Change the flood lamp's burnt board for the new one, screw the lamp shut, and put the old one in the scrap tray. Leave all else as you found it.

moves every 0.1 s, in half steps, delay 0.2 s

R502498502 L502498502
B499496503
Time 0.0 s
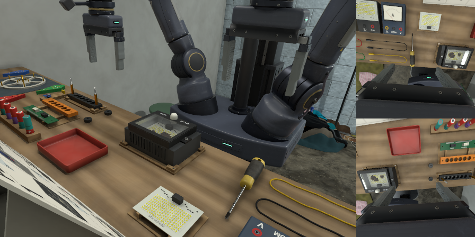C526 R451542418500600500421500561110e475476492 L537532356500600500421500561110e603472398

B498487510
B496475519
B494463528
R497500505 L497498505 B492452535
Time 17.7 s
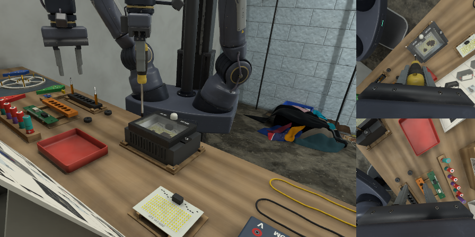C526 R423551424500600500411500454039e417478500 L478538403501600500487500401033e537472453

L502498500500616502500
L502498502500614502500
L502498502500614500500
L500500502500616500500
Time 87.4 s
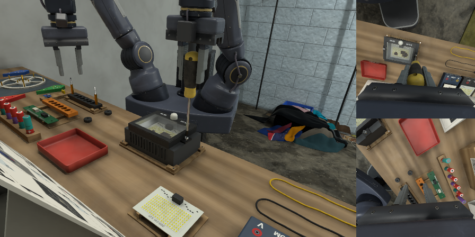C526 R423551424500600500411500454039e417478500 L509537380500600500576500435033e530473455

L502498502500616502500
L500498500500616500500
L500498500500614500500
L500498500500616500500
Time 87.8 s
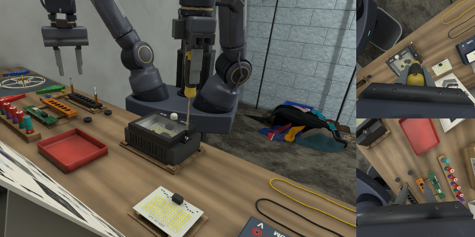C526 R423551424500600500411500454039e417478500 L509537379500600501504501400033e539472451

L502498500500614500500
L500498500500614500500
L500498502500614502500
L500500502500614502500
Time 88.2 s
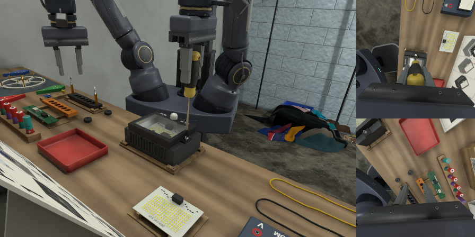C526 R423551424500600500411500454039e417478500 L509537379501600500427501431033e544472448

L500498502500614500500
L500498502500614500500
L500498502500616500500
L500498502500612500500
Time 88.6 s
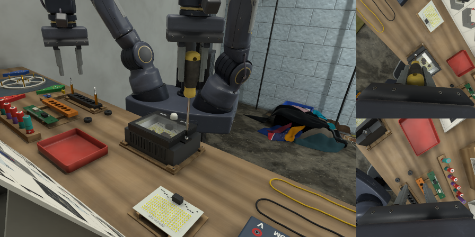C526 R423551424500600500411500454039e417478500 L508537379500600500400500509033e549473446

L500498502500614500500
L502498502500614500500
L501498504500616500500e511502494
L501498504500614500500
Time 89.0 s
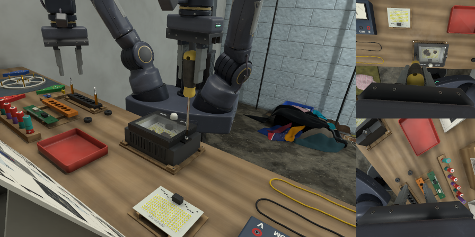C526 R423551424500600500411500454039e417478500 L508537379500600500440500580033e553473443

L501498504500614500500
L502500502500614500500
L501500504500612502500
L501498504500614502500
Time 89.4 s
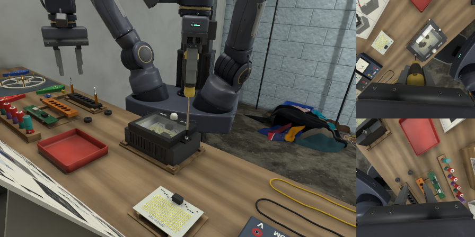C526 R423551424500600500411500454039e417478500 L508537380500600500520500598033e555474442

L501498504500616500500
L502498502498612500500
L502498502498614500500
L502498502500614500500
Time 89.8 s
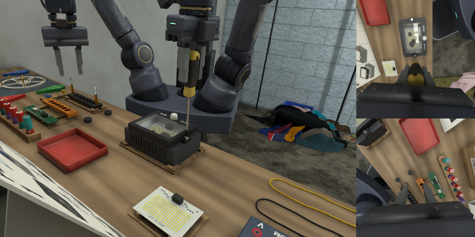C526 R423551424500600500411500454039e417478500 L508537380500600500586500550033e558475440

L502498502500614500500e505504493
L502500502500608500500
L502500502500578500500
L502504502500544500500e511508485
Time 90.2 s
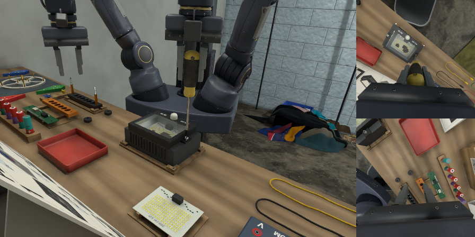C526 R423551424500600500411500454039e417478500 L509537380500600500595500469033e560476439

L502510502500520502500
L502516502500500500500
L500510502500454500500
L500508502500408500500
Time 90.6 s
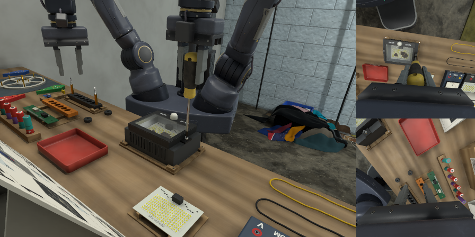C526 R423551424500600500411500454039e417478500 L509539380499600500582501442033e562477437

L500506502500384500500
L498506502500382500500
L500506500500382500500
L500506500500380500500
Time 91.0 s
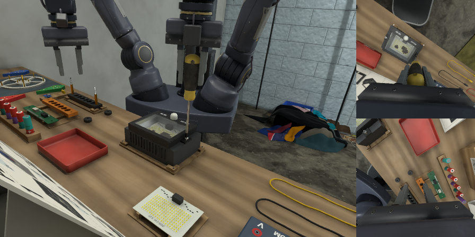C526 R423551424500600500411500454039e417478500 L509539380499600500600501503033e560476439

L500506500500380500500
L500506500500380500500
L500506500500380500500
L502506500500382500500
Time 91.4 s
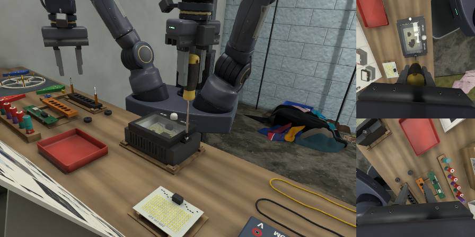C526 R423551424500600500411500454039e417478500 L508539380499600500562501579033e558475440

L502506500500380500500
L502506500500380500500
L502506500502380500500
L502506500502378500500
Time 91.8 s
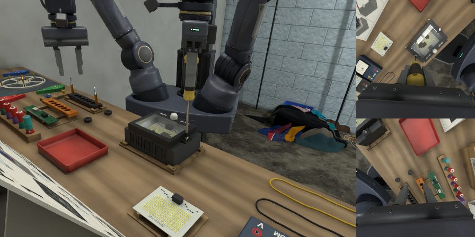C526 R423551424500600500411500454039e417478500 L508539379499600499481501598033e555474442

L502506502500380500500
L503506503500378498500
L503506503502380500500e476496511
L502506502502382500500
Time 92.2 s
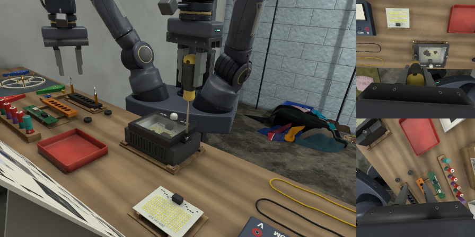C526 R423551424500600500411500454039e417478500 L508539379500600499412500548033e552473444

L503506503502382500500
L503506503502380500500
L503506503502378500500
L501506504502382500500
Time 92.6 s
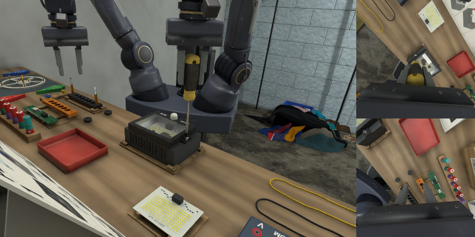C526 R423551424500600500411500454039e417478500 L508539379500600499407500464033e548472447

L501506504502380500500
L501506506500382500500
L501506506500378500500
L501506504500380500500
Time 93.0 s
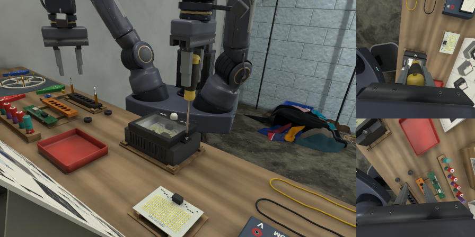C526 R423551424500600500411500454039e417478500 L509539379500600500466500406033e544472449

L501506504502380502500e456502516
L501506504502382502500
L499506504500400500500
L499506504500418500500
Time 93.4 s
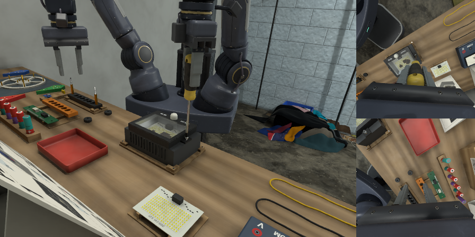C526 R423551424500600500411500454039e417478500 L509539379499600500550501413033e537472452

L500506502502442500500e463508510
L500506502502462500500e459510509
L500506502500480500500
hold
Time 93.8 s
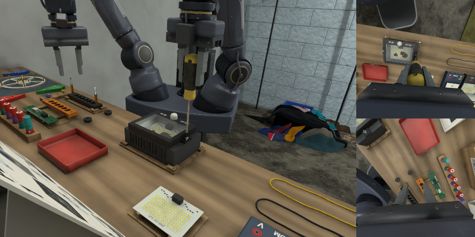C526 R423551424500600500411500454039e417478500 L509539380500600500587501450033e530473455

hold
hold
L500496502e490502502
L500486502500506500500e484504503
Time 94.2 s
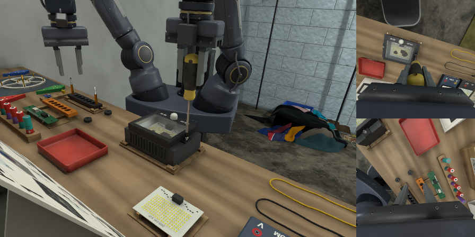C526 R423551424500600500411500454039e417478500 L509539380500600500589500455033e529473455

L500484502500546500500e498500500
L502490502500588500500
L504496501500610500500
L504498501500612500500
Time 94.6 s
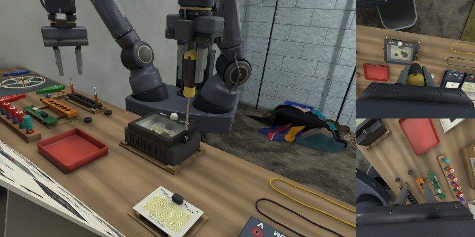C526 R423551424500600500411500454039e417478500 L509537380500600501570500428033e530473455

L502498500500616500500
L502498500500616502500
L502498500500616502500
L502498502500614500500
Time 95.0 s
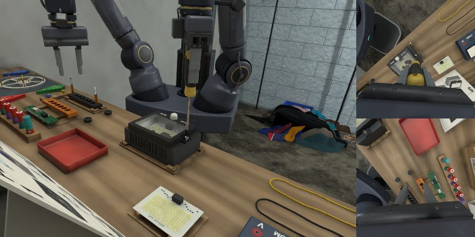C526 R423551424500600500411500454039e417478500 L509537379500600501494501400033e538472452

L500498502500614500500
L500498500500616500500
L502498500500614500500
L500498502500616500500
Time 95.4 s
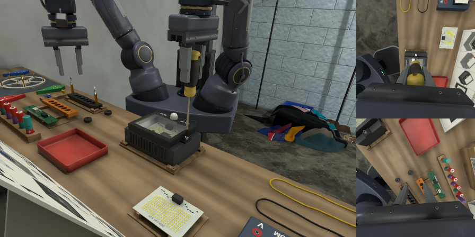C526 R423551424500600500411500454039e417478500 L509537379501600500421501438033e544472449

L500498502500616500500
L500498502500614502500
L500498502500614500500
L500498502500612500500
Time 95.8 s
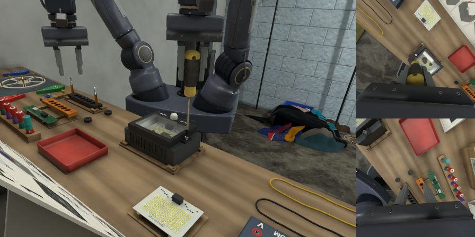C526 R423551424500600500411500454039e417478500 L508537379500600500402500519033e549472446

L500498502500616500500
L500498502500616500500
L501500504500616500500
L501500504500614500500
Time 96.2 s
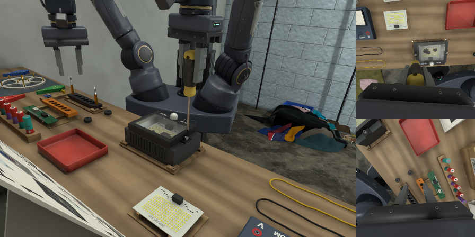C526 R423551424500600500411500454039e417478500 L508537379500600500448500586033e552473444

L501498504500614500500
L500498502500616500500e509504494
L500498502500614500500
L502498502500612500500
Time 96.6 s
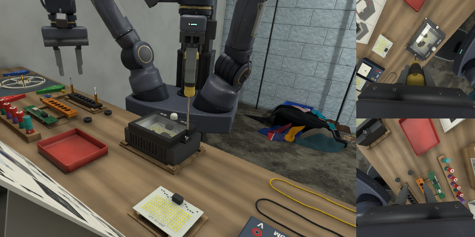C526 R423551424500600500411500454039e417478500 L508537380500600500530500595033e555474442

L502498502500616502500
L503498503500616502500
L503498503498614500500
L502498502498612500500
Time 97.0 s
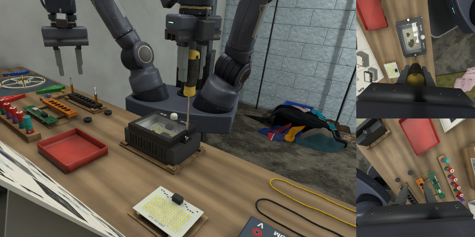C526 R423551424500600500411500454039e417478500 L508537380500600500591500541033e558475440

L502498502500612500500
L502500502500608500500
L502502502500578500500
L502504502500546500500
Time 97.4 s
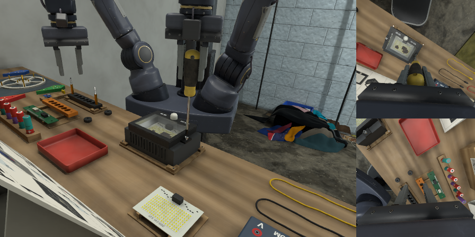C526 R423551424500600500411500454039e417478500 L509537380500600500592500461033e561476438

L500510502500520500500e506506490
L500514502500498500500
L500512502500452500500
L500508502500408500500
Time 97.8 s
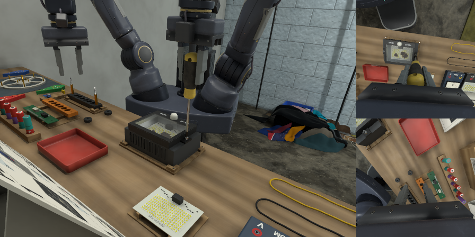C526 R423551424500600500411500454039e417478500 L509539380500600500583500444033e562477437

L500506502500384500500
L500506502500382500500
L500506500500380500500
L500506500500378500500
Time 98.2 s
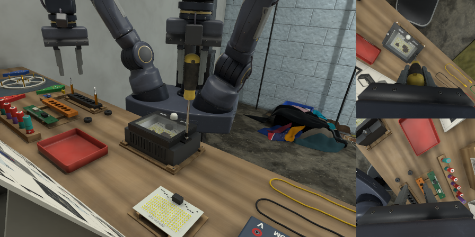C526 R423551424500600500411500454039e417478500 L508539380499600500599501514033e560476439

L500506500500382500500
L500506500500382500500
L502506500500382500500
L502506500500378500500
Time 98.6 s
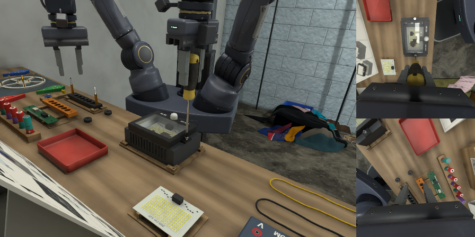C526 R423551424500600500411500454039e417478500 L508539380499600500553501585033e558475440

L502506500500378500500
L502506500500378500500
L502506502500380500500
L502506502502380500500e476494511
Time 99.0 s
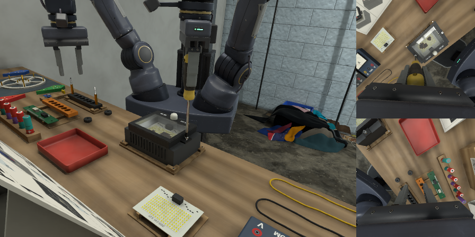C526 R423551424500600500411500454039e417478500 L508539379499600499469500595033e555474442

L502506502502380500500
L502506502502380498500
L502506502502380500500
L505506503500380500500
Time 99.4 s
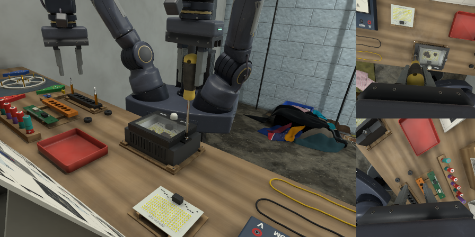C526 R423551424500600500411500454039e417478500 L508539379500600499407500538033e551473445

L503506503500382500500
L503506503502380500500
L502506502502380500500
L503506503502382500500
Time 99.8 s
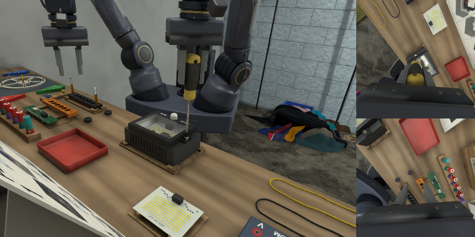C526 R423551424500600500411500454039e417478500 L509539379500600500412500453033e548472447

L503506503500382500500
L503506503500382500500
L501506504502380500500e466500514
L501506504502380500500
